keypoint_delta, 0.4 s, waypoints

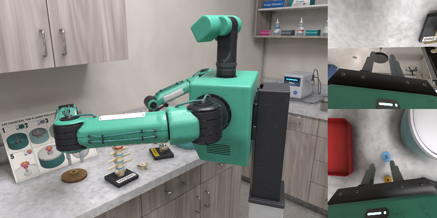R -35 615 1616, 24 94 23, 70 0 -71, 38. L -377 524 1048, 20 89 -41, 90 0 43, 38. Base. Camera 679, -1 28 96, 100 3 0

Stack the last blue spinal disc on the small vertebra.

R522521504497499503499500505 L500500500 B500500500
